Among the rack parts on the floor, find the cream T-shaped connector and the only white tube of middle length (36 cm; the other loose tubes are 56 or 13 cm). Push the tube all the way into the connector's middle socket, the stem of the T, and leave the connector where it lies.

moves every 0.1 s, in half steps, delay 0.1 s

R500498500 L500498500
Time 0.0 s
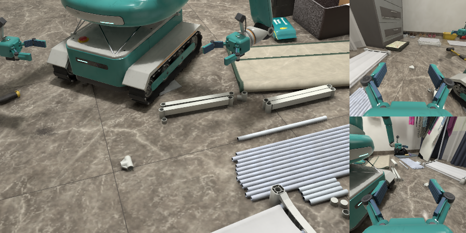C539 R373666558598507480481492402096e326601608 L524666535421507440440504580096e549593581

R500502500 L500502500
R500516500e500520500 L500516500e500520500
R500532500e500536500 L500532500e500536500
R500542500e500546500 L500542500e500546500
R500542500e500544500 L500542500e500546500
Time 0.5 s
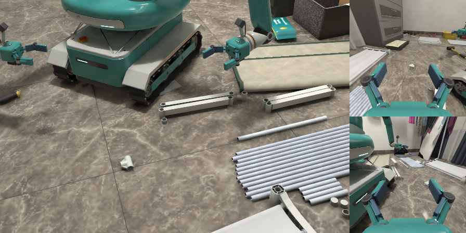C539 R373673558598507480481492402096e326608608 L524673535421507440440504580096e549600581

R500538500e500540500 L500538502e500540500
R500522500e500524500 L500522500e498526500
hold
L500496500
hold
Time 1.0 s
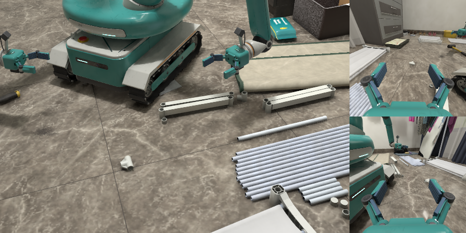C539 R373678558598507480481492402096e326614608 L524678535421507440440504580096e549606581

hold
hold
L508506505501512490500
L515514510502526478500
L523520512501540468500
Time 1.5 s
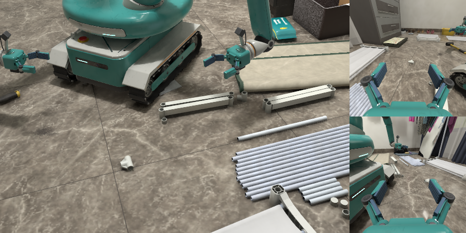C539 R373679558598507480481492402096e326614608 L525680536418511444445506583096e549606581

L529524515500550462500
L534526517496554459500
L538526518494556459500
L540526518494558459500
L543526516492558461492
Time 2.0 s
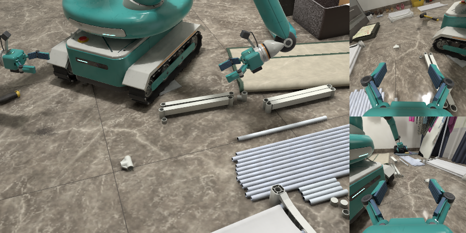C539 R373679558598507480481492402096e326614608 L534687541410542485493520598096e546608576

L547526517490558463500
L549526515487560465485
L551526513485562466500
L551526511485562468488
L553524509485562470500
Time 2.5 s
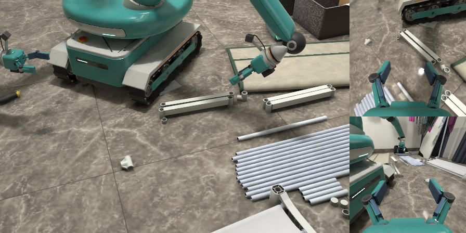C539 R373679558598507480481492402096e326614608 L547695545432569523552523582079e542612569

L554524505485564472491
L554524503486564475500
L556522502486564475491
L556522500484566476500
L557522498484568478491
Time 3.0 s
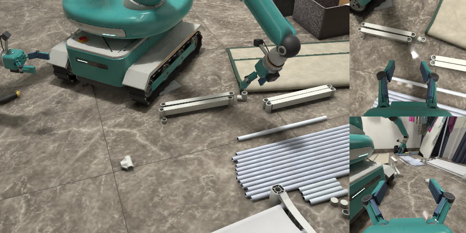C539 R373679558598507480481492402096e326614608 L562701546470586542592514537059e538611563

L555522495486568481500
L553522491488568483491
L551524489488568483500
L549524489489568485491
L548524487489568485500
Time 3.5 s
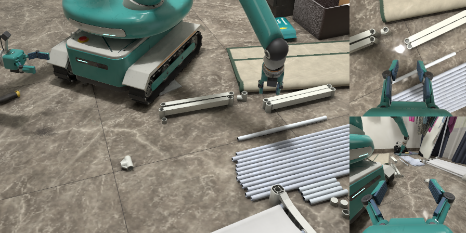C539 R373679558598507480481492402096e326614608 L577708544511592537597498475044e536605562

L546526484491570485496
L542526484491570487500
L540528484493570489500
L536530483495568489500
L530530485497564490500
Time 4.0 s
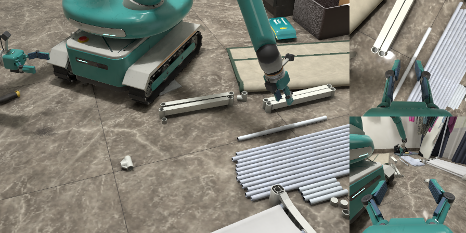C539 R373679558598507480481492402096e326614608 L589716539539591514563485423036e537605563

L523530486497556492500
L519528488498544496500
L517530494498524498500
L516526498
L512520501
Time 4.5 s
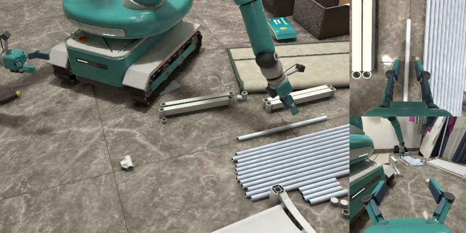C539 R373679558598507480481492402096e326614608 L595725536545589496529481406036e540613566

L506508501
hold
hold
hold
hold
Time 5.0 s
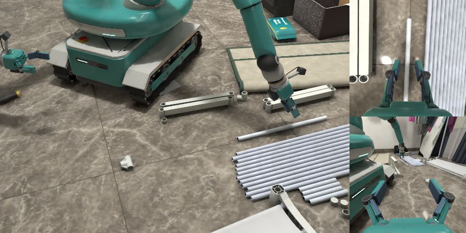C539 R373679558598507480481492402096e326614608 L596726536545589496529481406036e540615567

L502494500
hold
L500494500
hold
hold
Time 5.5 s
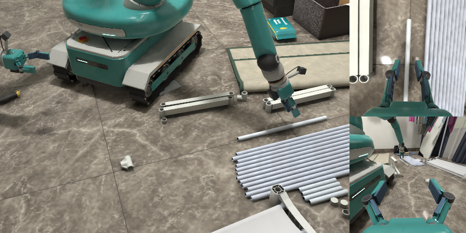C539 R373679558598507480481492402096e326614608 L596726536545589496529481406036e540614567

hold
L510512499500502500497
L522528500500502500494
L528540503
L530540501
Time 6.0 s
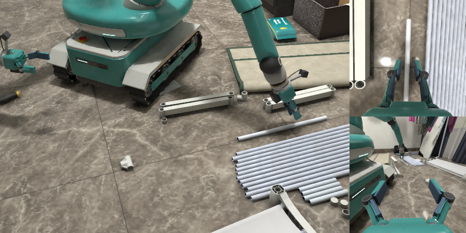C539 R373679558598507480481492402096e326614608 L599730536545589496528481406030e540619567

L528536501500502498500
L522526500
L512512499
L504502498500500500503
L502496498500500500503
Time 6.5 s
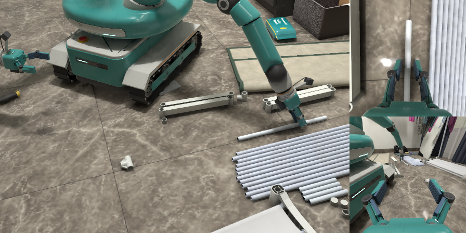C539 R373679558598507480481492402096e326614608 L604738536546589495527481406030e540633570

L500496500500500500503
L500498500500500500497
hold
hold
L500496500
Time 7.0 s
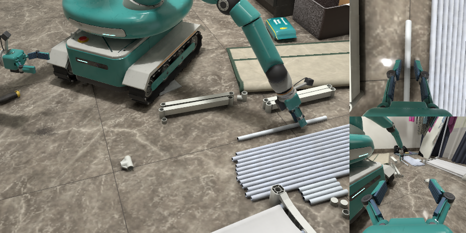C539 R373679558598507480481492402096e326614608 L604738536546589496527481406028e540633570

hold
hold
L500498500
L502502502
L502508504498498502500
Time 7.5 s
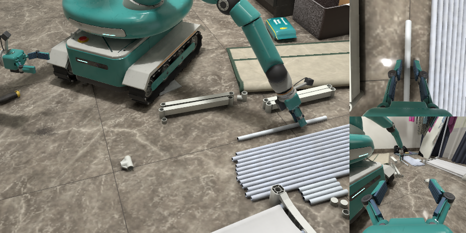C539 R373679558598507480481492402096e326614608 L604738536546589496527481406028e540634570

L502510502
L500510500500500500500
R500498500 L500498500
hold
hold
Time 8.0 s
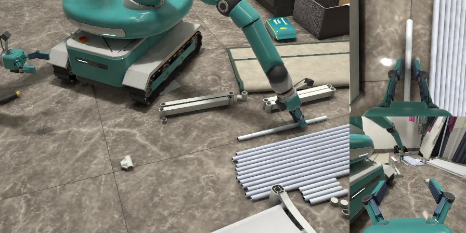C539 R373679558598507480481492402096e326614608 L604739537545589496528481406028e539635570

hold
hold
hold
L500500502500500500472
L500498502
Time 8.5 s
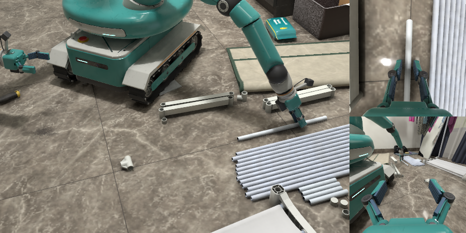C539 R373679558598507480481492402096e326614608 L604739536545589495528481406028e539635570

hold
hold
hold
hold
hold
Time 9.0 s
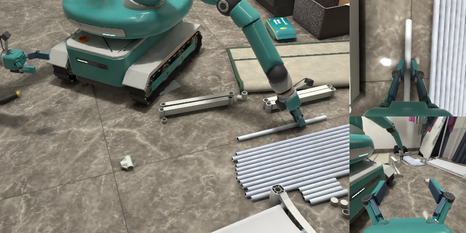C539 R373679558598507480481492402096e326614608 L604739537545589495528481406015e540634570

hold
L496472500
L488444499
L470420495
L446420497
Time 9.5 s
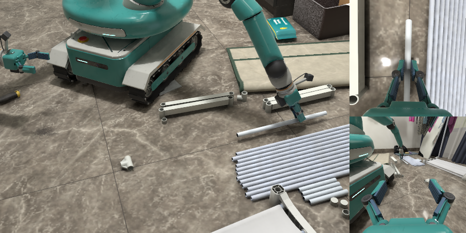C539 R373679558598507480481492402096e326614608 L603732537546589495528481406015e541627569

L422434494502506500500
L406456495504510502500
L396476494506512503500
L394488494506512503500
L392496493506512503500
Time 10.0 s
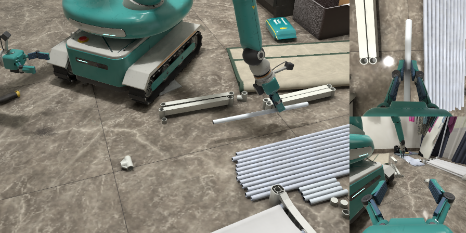C539 R373679558598507480481492402096e326614608 L580719535545589494521483404015e537603564

L392498493504512500500
L394498492504514500500
L394500492506514503500
L396498492506512503500
L396498492504512500500
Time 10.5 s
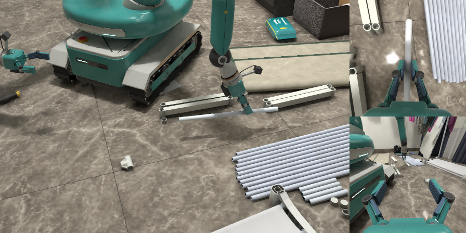C539 R373679558598507480481492402096e326614608 L552719533543590493509488401015e527597555

L394498494504512500500
L394498494506512501500
L394498492506512501500
L394498492504512500500
L396498492504514500500
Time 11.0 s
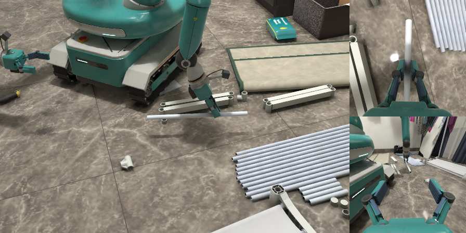C539 R373679558598507480481492402096e326614608 L520720530542590492497492400015e509597544

R502498500502500502500 L396498494506514501500
R507506495509496509500 L394496492506512501500
R513514487518492520500 L394496492504512500500
R520524480527490533500 L396498492504512500500
R525532474534490544484 L396498494504512500500
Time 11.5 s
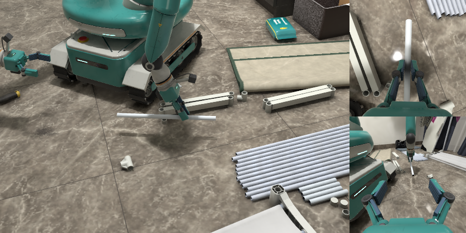C539 R375681556597519485485499401096e328613606 L495720528542590491486496401015e493597538

R527538471533492551500 L394498492504514500500
R527542469529496555464 L394498492504514500500
R529546469522500558500 L394496492504512500500
R531548469516504562460 L394496492502512500500
R529550469506508561472 L396500492500512500500
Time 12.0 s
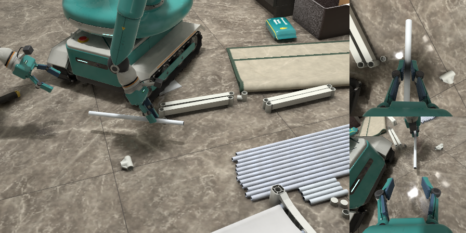C539 R383695547573568500482519403053e344601595 L464720526541590489473500404015e464599536

R527550471497510556483 L400502492500510502500
R524546476489512547500 L410504493500506502500
R522538482484510537500 L422504494
R517530488488508523500 L442504496
R513524493493504511500 L460504496
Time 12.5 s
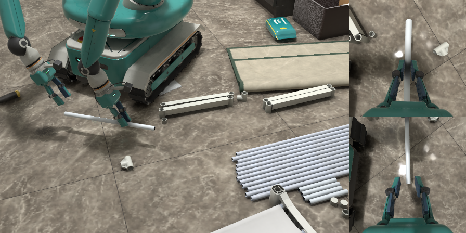C539 R389707541543589489470503405036e355596590 L443721525541590487469500405015e449602539

R506514497 L478502498
R504506498 L490498499
L496496500
hold
hold
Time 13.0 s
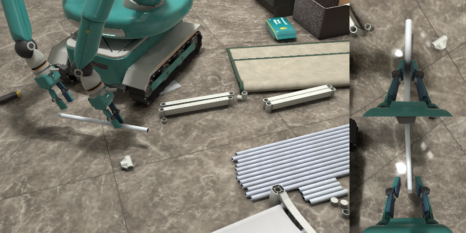C539 R390710541540591487469500405036e357598589 L438722524540591487469500405015e444604541

hold
hold
hold
R500492500 L502496500
L502494500
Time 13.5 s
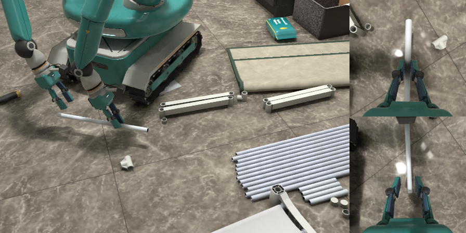C539 R390710541541590487469500405036e357598589 L438722524540591487469500405015e444604541

hold
L500496500
hold
hold
R506510499
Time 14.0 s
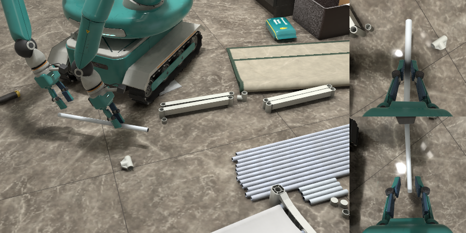C539 R390709541541590487469500405036e357598589 L439722524540591487469500405015e445604541

R515530493500500502500
R521546490
R521550488
R519544492
R515532493
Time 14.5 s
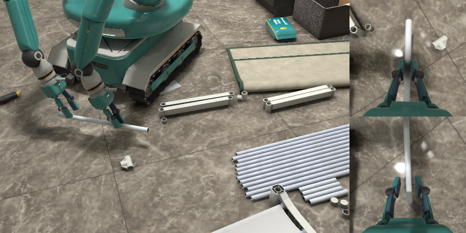C539 R395720539540591487469501405036e361606586 L439722524540591487469500405015e445604541

R509518495
hold
hold
R498494500498502500464
hold
